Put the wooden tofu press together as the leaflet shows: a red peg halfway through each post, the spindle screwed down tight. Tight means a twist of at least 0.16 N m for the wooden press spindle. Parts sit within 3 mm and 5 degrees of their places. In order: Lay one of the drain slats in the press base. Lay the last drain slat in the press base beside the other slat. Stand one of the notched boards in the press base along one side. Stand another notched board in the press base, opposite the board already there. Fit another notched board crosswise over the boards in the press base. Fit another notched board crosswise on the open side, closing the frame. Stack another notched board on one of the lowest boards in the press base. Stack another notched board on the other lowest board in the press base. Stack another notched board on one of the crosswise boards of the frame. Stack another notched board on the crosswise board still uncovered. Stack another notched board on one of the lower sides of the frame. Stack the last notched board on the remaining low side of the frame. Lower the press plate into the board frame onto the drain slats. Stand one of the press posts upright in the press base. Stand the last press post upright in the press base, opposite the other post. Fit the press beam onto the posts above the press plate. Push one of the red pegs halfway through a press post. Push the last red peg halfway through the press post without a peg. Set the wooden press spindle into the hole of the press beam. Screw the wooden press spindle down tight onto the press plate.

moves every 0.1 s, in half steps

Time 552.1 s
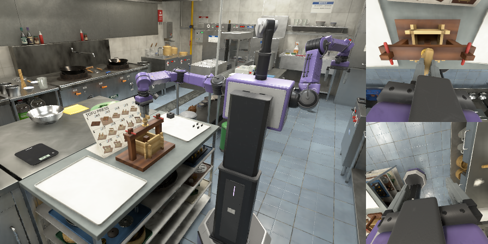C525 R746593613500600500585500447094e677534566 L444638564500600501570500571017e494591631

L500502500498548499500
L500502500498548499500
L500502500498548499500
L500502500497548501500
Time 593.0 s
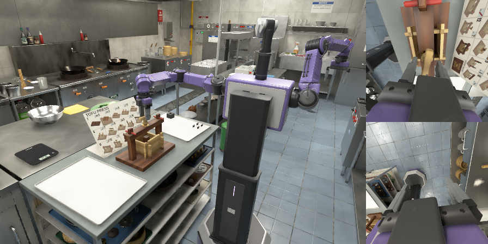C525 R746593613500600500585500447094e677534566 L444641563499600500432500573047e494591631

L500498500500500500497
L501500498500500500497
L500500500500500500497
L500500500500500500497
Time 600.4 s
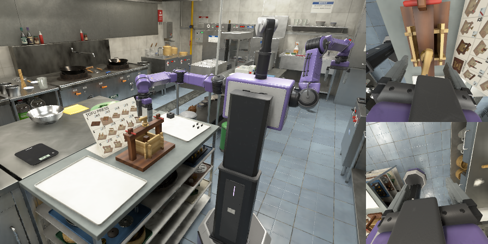C525 R746593613500600500585500447094e676533566 L444641563500600500432500573091e494592631

L500500500500500500497
hold
L500500500500500500497
hold
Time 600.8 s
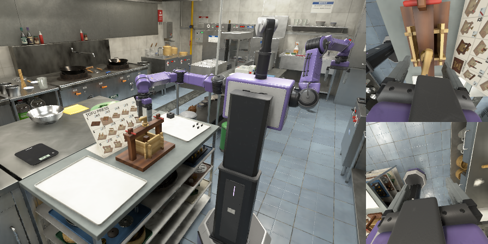C525 R746593613500600500585500447094e676533566 L444641563500600500432500573085e494592631

L500500500500500500497
hold
L501498498500500500497
hold
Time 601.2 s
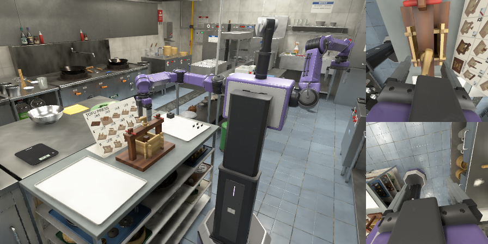C525 R746593613500600500585500447094e676533566 L444641563500600500432500573079e494592631

L501500498499500502497
L500500500
L500500500500500500497
hold
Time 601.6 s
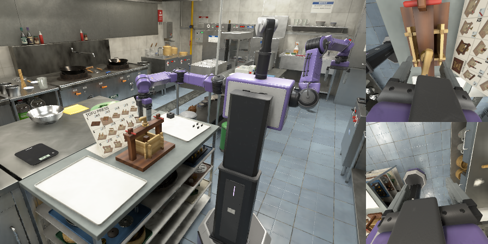C525 R746593613500600500585500447094e676533566 L444641563499600499432500573073e494592631

L500500500500500500497
hold
L500500500502500501497
hold
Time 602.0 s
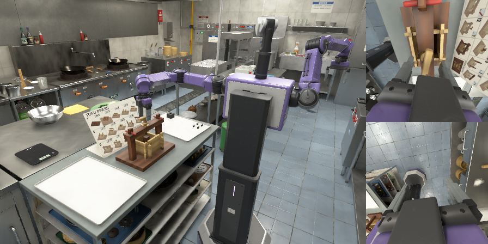C525 R746593613500600500585500447094e676533566 L444641563499600500432500573067e494592631

L500500500500500500497
L500500500
L500500500500500500497
hold
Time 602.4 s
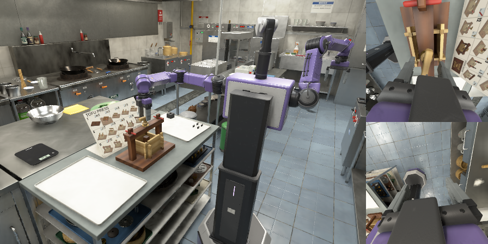C525 R746593613500600500585500447094e676533566 L444641563499600500432500573061e494592631

L500500500500500500497
hold
L500500500500500500497
hold
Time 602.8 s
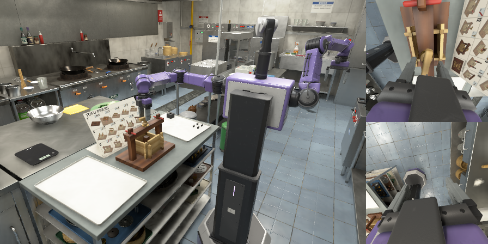C525 R746593613500600500585500447094e676533566 L444641563499600500432500573055e494592631

L500500500500500500497
hold
L500500500500500500497
hold
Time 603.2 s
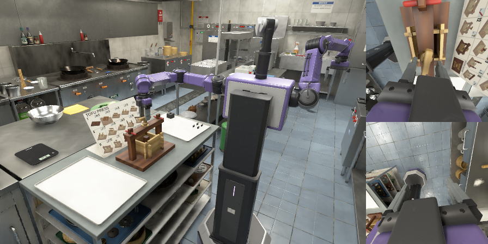C525 R746593613500600500585500447094e676533566 L444641563499600500432500573049e494592631

L500498500500500500497
hold
L500500500500500500497
hold
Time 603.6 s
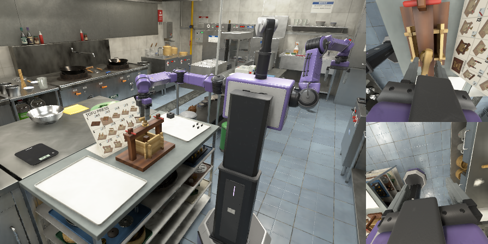C525 R746593613500600500585500447094e676533566 L444641563499600500432500573043e494592631

L501500498500500500497
hold
L501500498500500500497
L500500500
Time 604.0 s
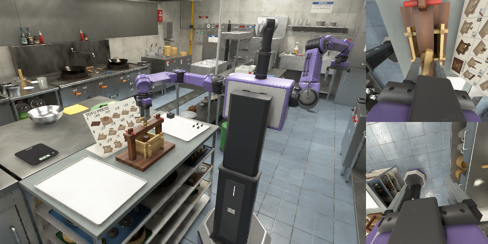C525 R746593613500600500585500447094e676533566 L444641563499600500432500573037e494592631

L502500501500500500497
hold
L500500500500500500497
hold
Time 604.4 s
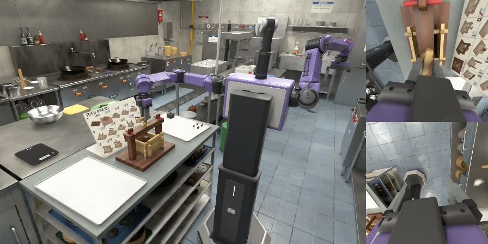C525 R746593613500600500585500447094e676533566 L444641563499600500432500573031e494592631

L500500500500500500497
hold
L500500500500500500497
hold
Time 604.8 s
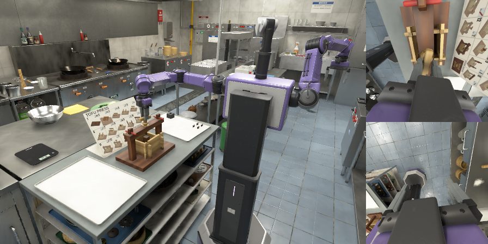C525 R746593613500600500585500447094e676533566 L444641563499600500432500573025e494592631

L500498500500500500497
hold
L500500500500500500497
hold
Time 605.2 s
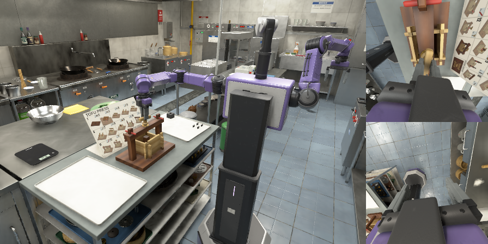C525 R746593613500600500585500447094e676533566 L444641563499600500432500573019e494592631

L500500500500502500497
L500500500500518500500
L502500501500540500497
L500500500500572500500
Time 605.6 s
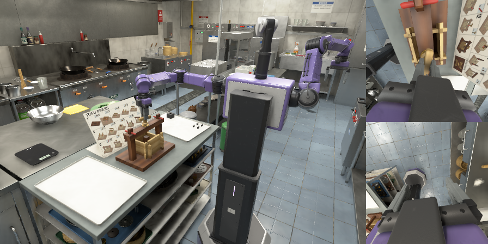C525 R746593613500600500585500447094e676533566 L444641563499600500439500579018e494592631

L500500500500598500500
L500500500500618500500
L500500500500630500500
L500502500498636499500
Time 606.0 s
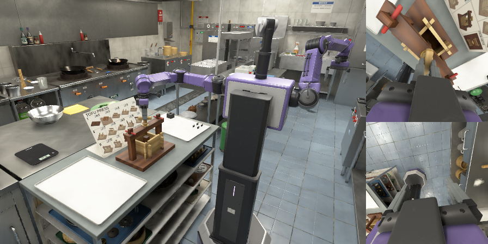C525 R746593613500600500585500447094e676533566 L444641563499600501500499600017e494592631

L500502500498638499500
L501502498498636499500
L501502498500636500500
L501502498500636500500
